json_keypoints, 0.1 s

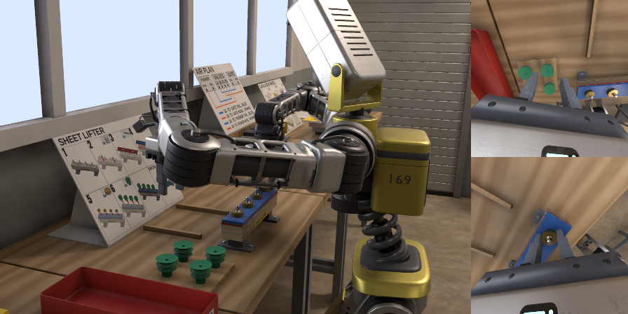R 282 -191 100, 0 0 -100, -78 -63 0, 28. L 429 149 181, 0 0 -100, -41 -91 0, 43. Base. Camera -4 1193 526, 25 -94 -24, -96 -27 2
{"right": {"points": [282.1, -190.2, 220.1, 300.8, -175.5, 100.0, 263.5, -205.8, 100.1]}, "left": {"points": [429.4, 148.6, 300.9, 416.7, 120.1, 180.9, 442.1, 177.2, 180.8]}, "base": [0.0, 0.0, 0.000]}

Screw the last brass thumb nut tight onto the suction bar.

{"right": {"points": [282.3, -190.5, 220.4, 299.4, -187.0, 100.4, 264.9, -194.7, 100.4]}, "left": {"points": [429.1, 148.7, 300.4, 416.4, 120.2, 180.4, 441.7, 177.3, 180.4]}}
